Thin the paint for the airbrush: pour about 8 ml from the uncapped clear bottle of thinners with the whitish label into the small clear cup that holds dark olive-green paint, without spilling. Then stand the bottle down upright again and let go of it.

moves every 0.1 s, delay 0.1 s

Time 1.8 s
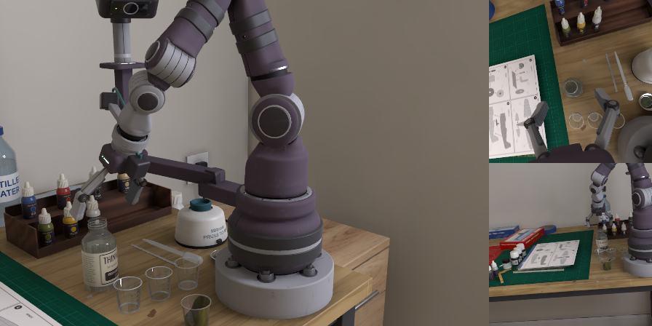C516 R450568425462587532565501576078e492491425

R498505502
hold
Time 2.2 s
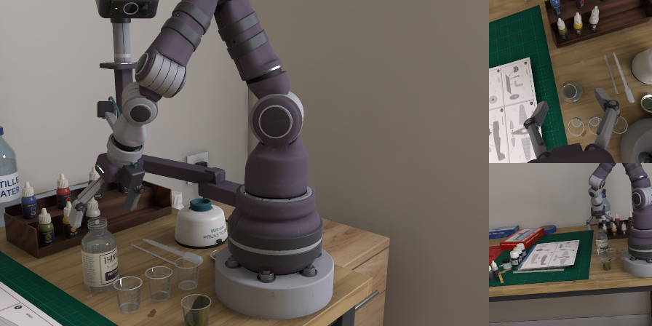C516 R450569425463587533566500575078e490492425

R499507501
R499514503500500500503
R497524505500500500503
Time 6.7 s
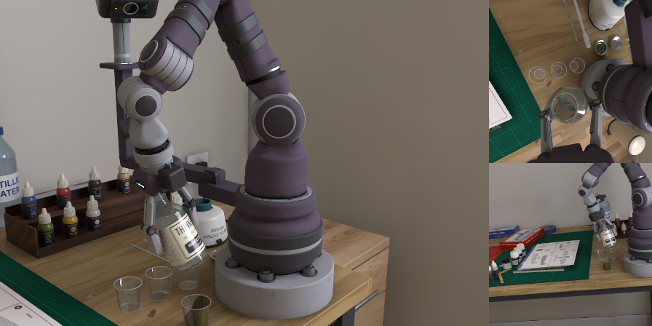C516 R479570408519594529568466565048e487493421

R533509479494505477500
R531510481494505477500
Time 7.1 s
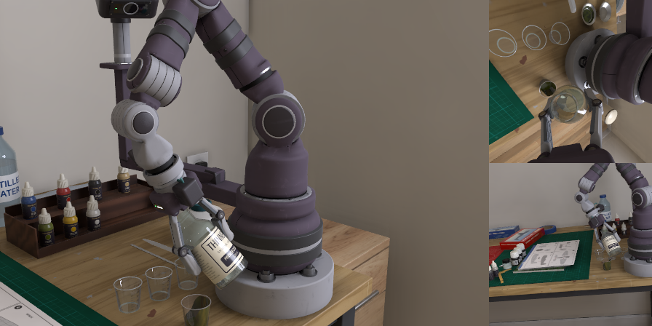C516 R490573402545587522560453564048e479499421

R522515485494504477500
R518517488493504478500
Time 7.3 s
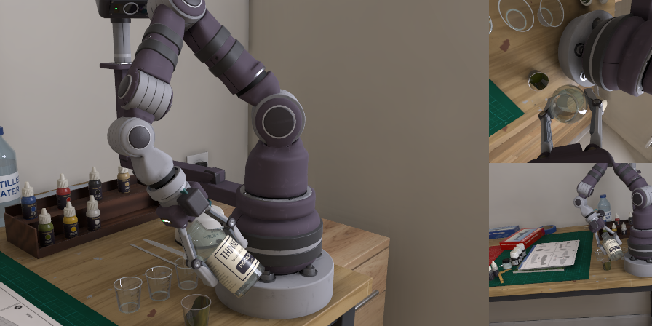C516 R494575399556581518555447564048e474504421

R514518491493503479500
R509517494494503483500
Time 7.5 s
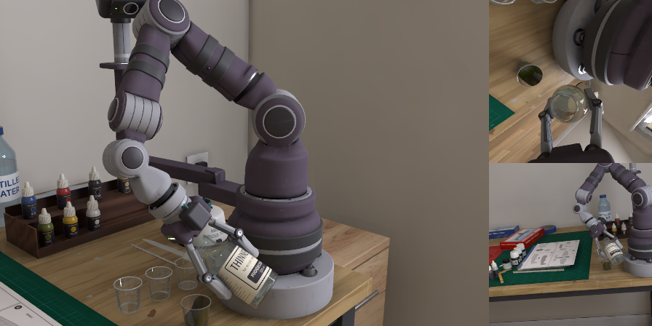C516 R497578397567573514549443565048e470509421

R505514496496502488500
R502508498498501493500
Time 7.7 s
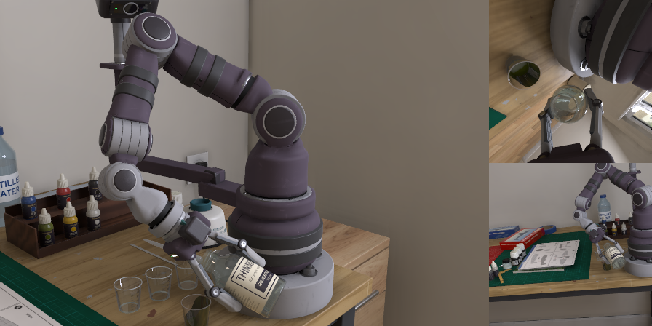C516 R499581396574566511544440567048e467514420

hold
hold
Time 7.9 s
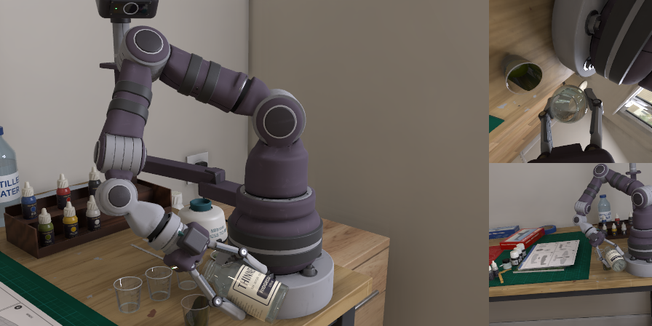C516 R499582396577564509542439567048e466515420

hold
hold
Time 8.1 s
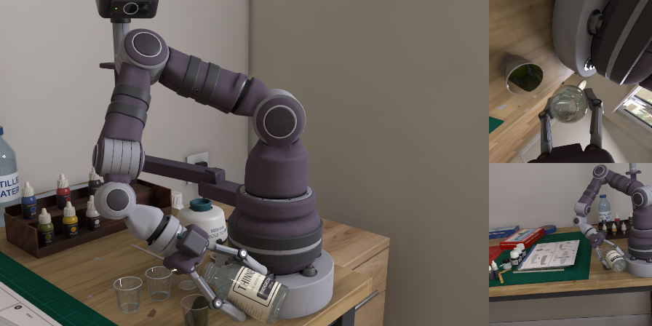C516 R499583396577563509542439567048e466516420

hold
hold
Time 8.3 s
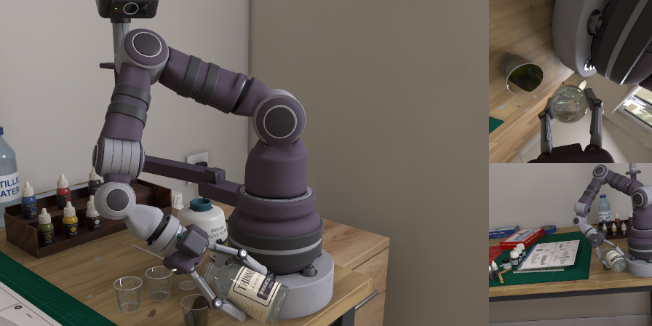C516 R499583396577563509542439567048e466515420

hold
hold
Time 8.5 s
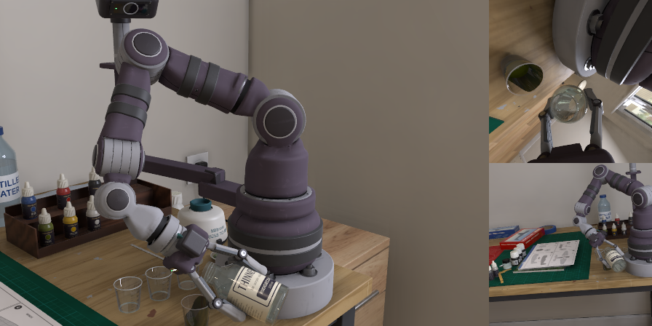C516 R499583396577563509542439567048e466515420

hold
R500501500499500498500
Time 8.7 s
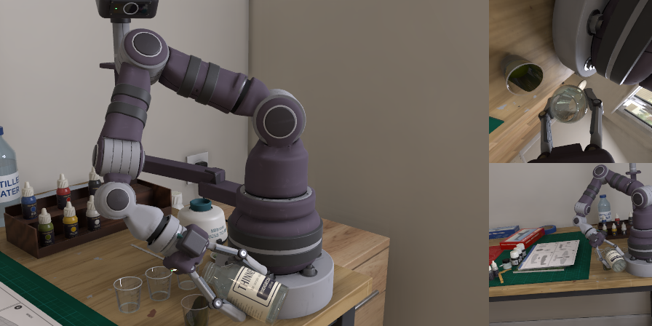C516 R499583396577563509542439567048e466515420

R500502500498500495500
R500504499497500492500
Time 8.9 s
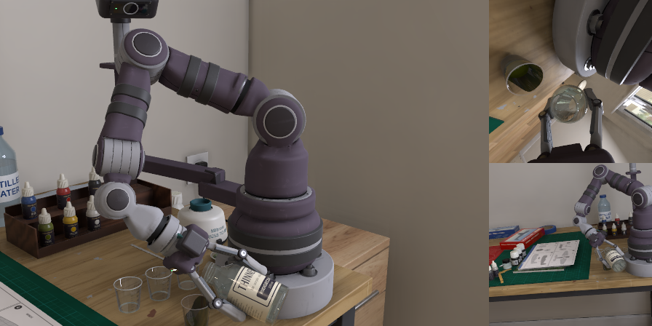C516 R499583396577563509541439567048e466516420

R500504499497500491500
R499503499497500490500
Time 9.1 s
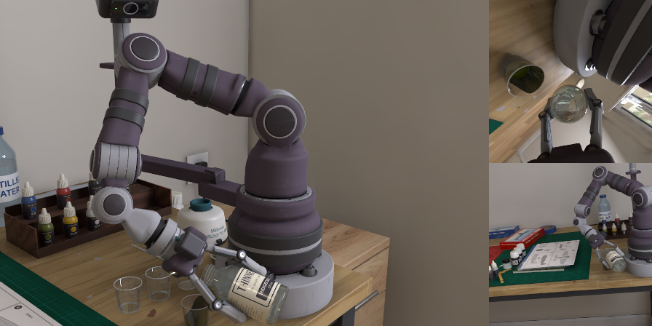C516 R499583395580559508538438568048e465519420

R499502500497500490500
R499500500497500491500
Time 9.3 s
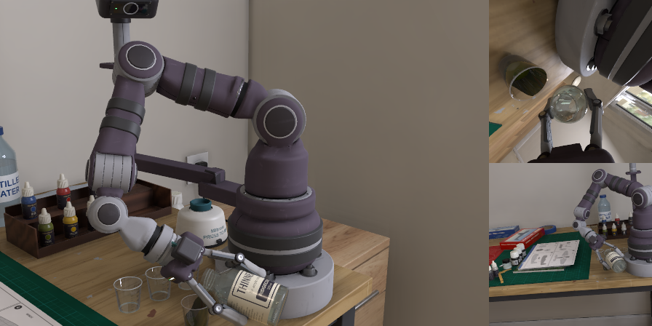C516 R499584395584554507535437569048e464521420

R500499500498500493500
R500498500498500495500
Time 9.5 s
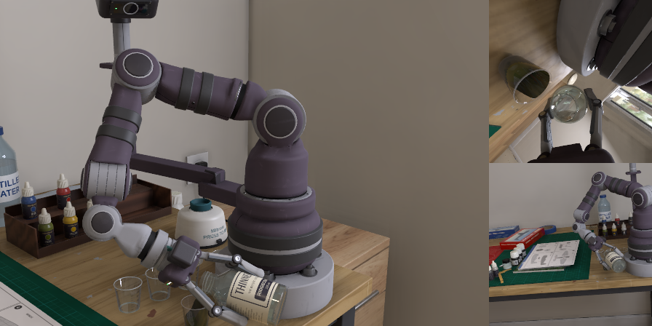C516 R499584395586550506532436571048e464522420

hold
hold
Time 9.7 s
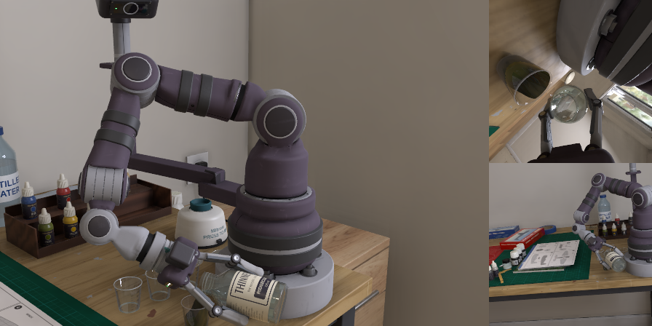C516 R499584395588547506530436571048e464523420

hold
hold
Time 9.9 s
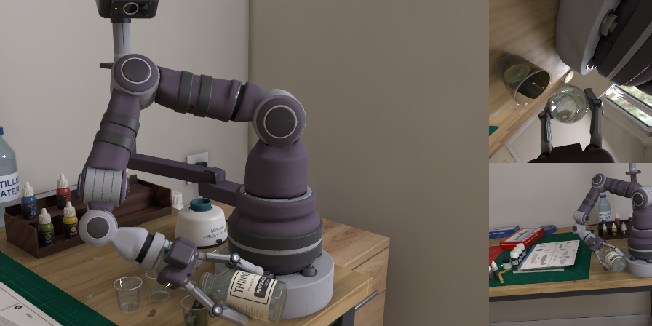C516 R499584395588547506529436571048e464523420

hold
hold
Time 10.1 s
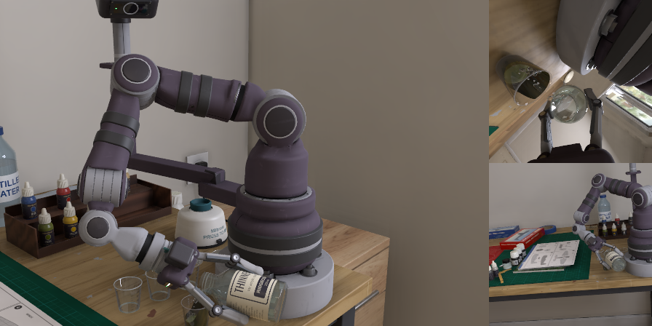C516 R499584395588547506529436571048e464523420

hold
hold
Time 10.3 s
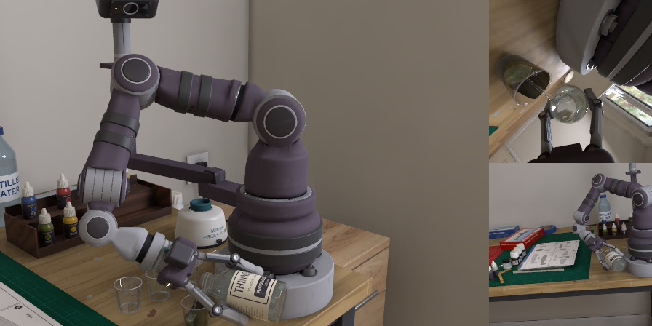C516 R499584395588547506529436571048e464523420

hold
hold
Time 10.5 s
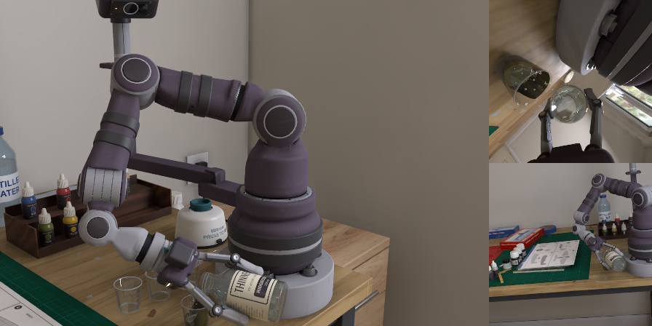C516 R499584395588547506529436571048e464523420

hold
hold
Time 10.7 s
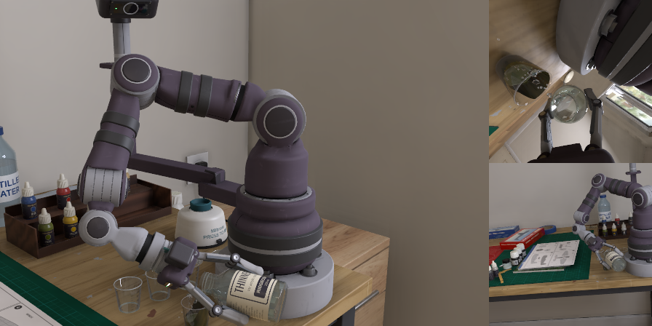C516 R499584395588547506529436571048e464523420

hold
hold
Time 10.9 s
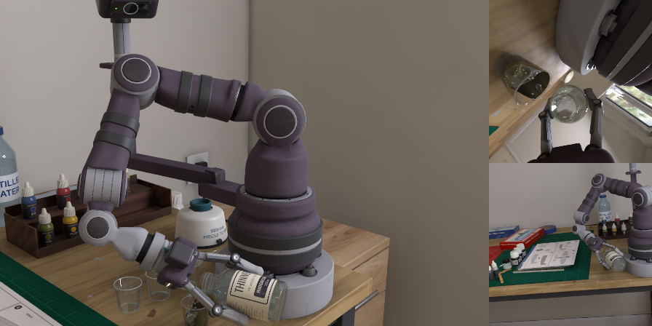C516 R499584395588547506529436571048e464523420

hold
hold
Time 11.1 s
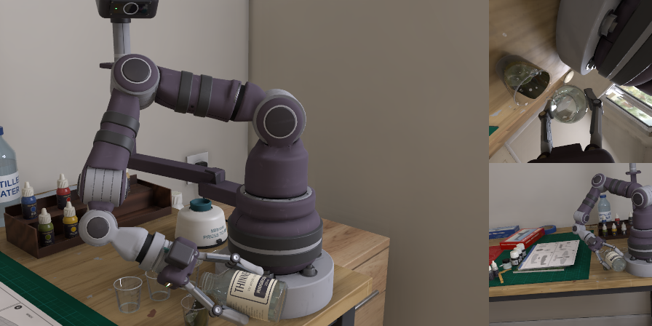C516 R499584395588547506529436571048e464523420

hold
hold
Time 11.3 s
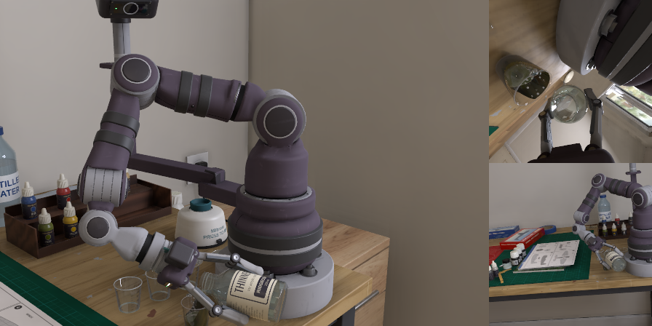C516 R499584395588547506529436571048e464523420

hold
hold
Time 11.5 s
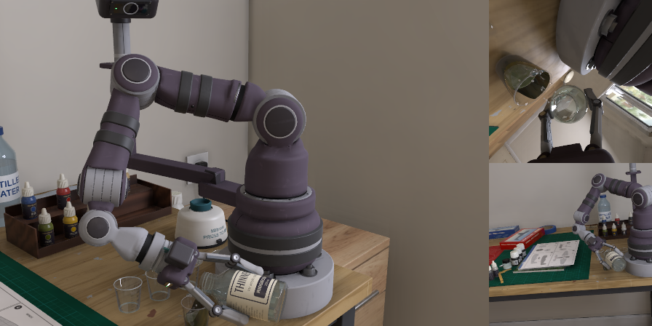C516 R499584395588547506529436571048e464523420

hold
R499500500500500499500
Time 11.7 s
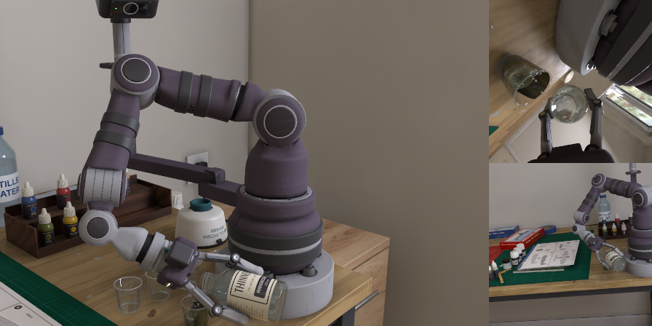C516 R499584395588547506529436571048e464523420

hold
hold
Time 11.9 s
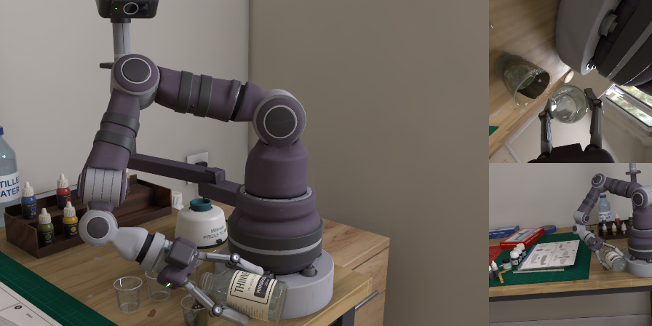C516 R499584395588547506529436571048e464523420

hold
hold
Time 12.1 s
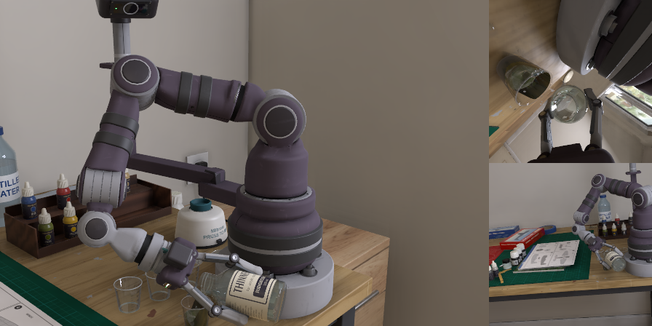C516 R499584395589546506529436571048e464523420

hold
R500501500501500503500
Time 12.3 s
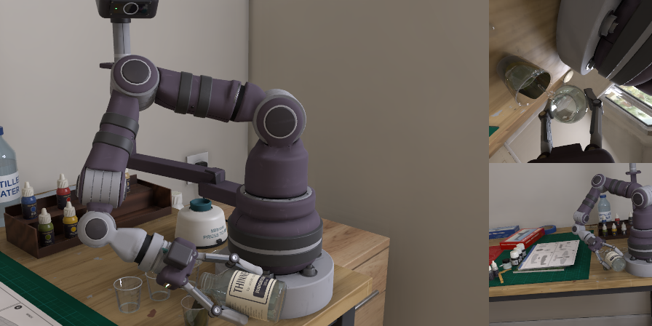C516 R499584395589546506529436571048e464523420

R500501500502500507500
R500499500504500513500
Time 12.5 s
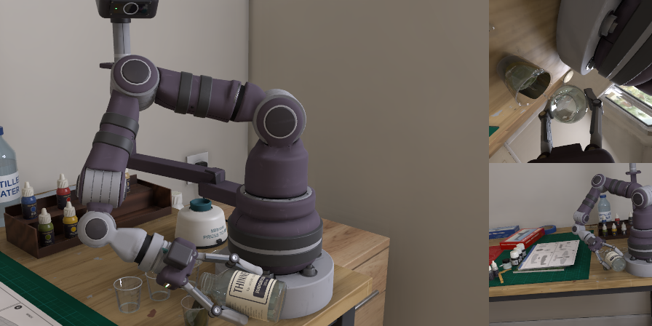C516 R499584395588548506530436571048e464523420

R500495500506500517500e507478503
R498488500506499520500
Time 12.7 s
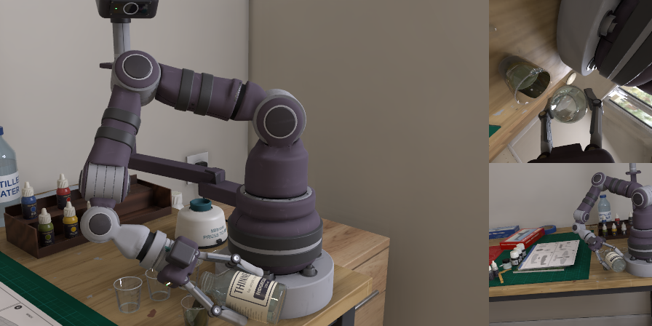C516 R499584395584554507535437570048e465519420

R496483502507498521500
R492480505506497522500
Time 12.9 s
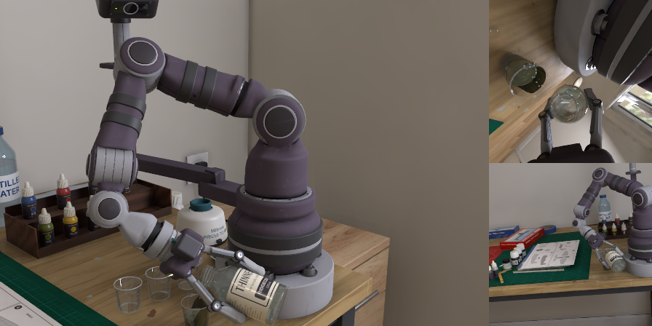C516 R499582395577563510542439567048e467514420

R490481508507497522500
R486483510506496521500
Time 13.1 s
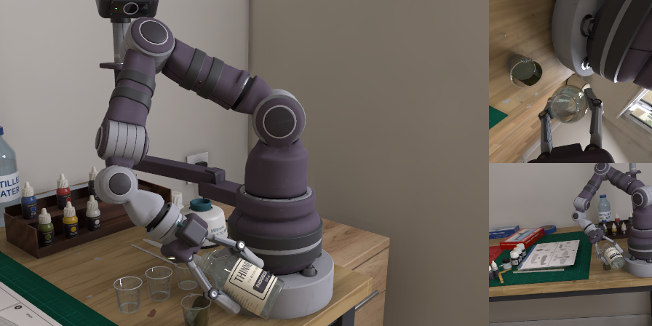C516 R497578396568572513549443566048e471507421

R482484512506496521500
R479486514506496521500
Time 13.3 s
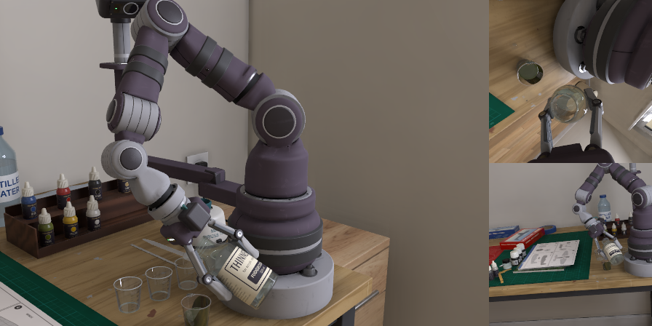C516 R495575398558580517554447565048e475502421

R476487515506496522500
R474490517506495522500
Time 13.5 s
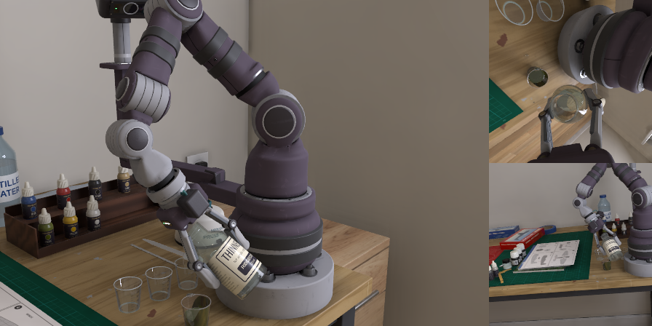C516 R491573400547586521559452565048e480498421

R472491518505495522500
R470493519505495522500
